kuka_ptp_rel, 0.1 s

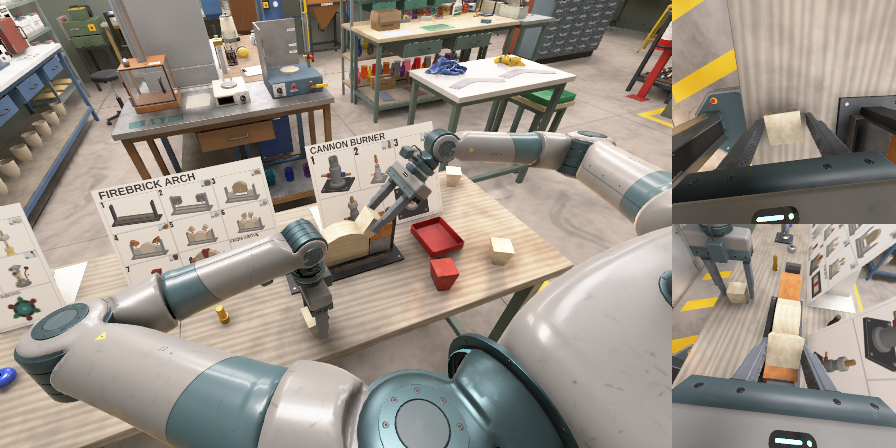R joints 74 39 -78 109 -86 54 -22, 586 -6 135, 5 70 -72, 100 -8 0, 56. L joints 77 51 -92 134 76 -87 -5, 435 223 35, 1 -1 -100, 100 3 1, 80. Torso joints 728. Base. Camera 51 313 693, 68 -28 -68, -41 -91 -4

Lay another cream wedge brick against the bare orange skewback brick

R: GRIP(45.6)
L: PTP_REL {A1 -0.04, A2 0.01, A3 0.02, A4 -0.02, A5 0.01, A6 0.00, A7 0.21}
